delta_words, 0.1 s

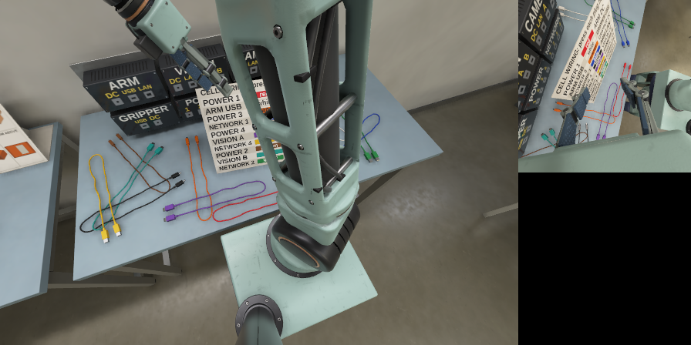R -107 346 414, 48 88 6, 70 -34 -63, 72. Base. Head -20 62. Camera 704, 0 89 46, 100 0 0

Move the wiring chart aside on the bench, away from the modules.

R right 36 down 16 away 46 tipaway 1 cw 8 tipright 5 close 9
